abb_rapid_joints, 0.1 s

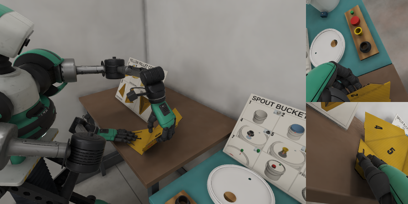R joints 73 -11 -117 101 -166 98 -64, 304 176 780, 27 4 -96, 95 15 28, 31, tips 56 104 74, 27 145 95, 5 154 101, -18 145 97, -40 122 85. L joints 90 23 -77 88 78 -88 20, 494 6 971, -30 28 -91, -67 63 40, 30, tips 15 -24 125, 21 -69 125, 4 -70 125, -13 -71 122, -28 -72 109. Torso joints 247. Base. Camera 483 -536 1392, 1 89 -46, 100 -4 -4
T_ROB_R: MoveAbsJ [72.9,-10.7,-117.0,101.2,-166.4,98.1,-64.3], vmax, fine, tool0;
T_ROB_R: g_MoveTo 30.6;
T_ROB_R: Set_thumb [55.5,104.1,74.2];
T_ROB_R: Set_index [27.0,145.0,94.9];
T_ROB_R: Set_middle [4.5,154.4,100.5];
T_ROB_R: Set_ring [-17.8,145.2,97.2];
T_ROB_R: Set_little [-39.6,122.3,85.0];
T_ROB_L: MoveAbsJ [89.8,22.6,-76.8,87.6,78.5,-87.7,20.1], vmax, fine, tool0;
T_ROB_L: g_MoveTo 30.1;
T_ROB_L: Set_thumb [14.7,-24.3,124.6];
T_ROB_L: Set_index [20.9,-69.1,125.1];
T_ROB_L: Set_middle [4.1,-69.7,125.4];
T_ROB_L: Set_ring [-12.6,-70.7,121.5];
T_ROB_L: Set_little [-27.6,-71.7,109.3];
Set_torso [247.1];
Set_base [0.0,0.0,0.0];

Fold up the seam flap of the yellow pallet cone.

T_ROB_R: MoveAbsJ [72.4,-9.1,-115.6,100.5,-163.7,94.6,-66.0], vmax, fine, tool0;
T_ROB_R: g_MoveTo 15.1;
T_ROB_R: Set_thumb [55.7,104.6,74.4];
T_ROB_R: Set_index [27.0,142.7,97.5];
T_ROB_R: Set_middle [4.5,128.4,122.5];
T_ROB_R: Set_ring [-18.4,141.2,101.7];
T_ROB_R: Set_little [-39.7,122.3,84.9];
T_ROB_L: MoveAbsJ [89.6,21.4,-77.0,85.0,78.3,-87.4,18.8], vmax, fine, tool0;
T_ROB_L: g_MoveTo 30.0;
T_ROB_L: Set_thumb [14.6,-24.4,124.5];
T_ROB_L: Set_index [20.9,-69.4,125.2];
T_ROB_L: Set_middle [4.2,-69.6,125.1];
T_ROB_L: Set_ring [-12.6,-68.2,120.9];
T_ROB_L: Set_little [-27.6,-71.5,109.4];
Set_base [-0.1,0.1,0.0];
